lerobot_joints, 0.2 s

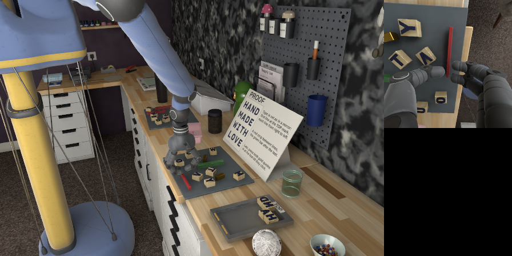R joints 62 81 -114 108 -40 -19 -62, 398 -606 787, 0 0 -100, -99 15 0, 13, tips 0 -18 158, 15 17 160, -15 17 160. Torso joints 933. Base. Camera -36 -1573 1460, 41 82 -41, 89 -46 -4
{"j1.pos": 61.5, "j2.pos": 80.6, "j3.pos": -114.2, "j4.pos": 107.9, "j5.pos": -40.0, "j6.pos": -19.1, "j7.pos": -61.7, "grip.pos": 8, "thumb_x.pos": 0.0, "thumb_y.pos": -18.3, "thumb_z.pos": 158.3, "index_x.pos": 15.2, "index_y.pos": 16.8, "index_z.pos": 160.0, "middle_x.pos": -15.2, "middle_y.pos": 16.7, "middle_z.pos": 159.9, "t1.pos": 933.3, "forward.pos": 0.0, "left.pos": 0.0, "turn_left.pos": 0.0}

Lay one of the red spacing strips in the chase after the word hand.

{"j1.pos": 60.3, "j2.pos": 79.6, "j3.pos": -114.5, "j4.pos": 106.5, "j5.pos": -38.4, "j6.pos": -18.9, "j7.pos": -62.1, "grip.pos": 9, "thumb_x.pos": 0.0, "thumb_y.pos": -18.2, "thumb_z.pos": 158.1, "index_x.pos": 15.2, "index_y.pos": 17.2, "index_z.pos": 160.1, "middle_x.pos": -15.2, "middle_y.pos": 17.0, "middle_z.pos": 159.9, "t1.pos": 933.3, "forward.pos": 0.0, "left.pos": 0.0, "turn_left.pos": 0.0}
